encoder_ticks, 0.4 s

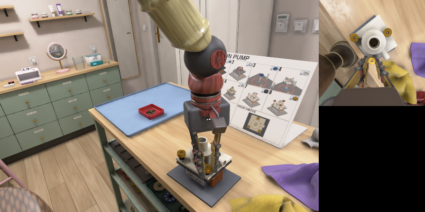R joints 14 11 34 99 0 36 -72, 531 -121 99, 1 0 -100, 85 -53 1, 23. Torso joints 255. Camera 209 -385 466, 54 73 -42, 77 -63 -11
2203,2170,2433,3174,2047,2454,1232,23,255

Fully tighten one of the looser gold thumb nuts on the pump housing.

2205,2171,2432,3173,2052,2456,1231,33,255
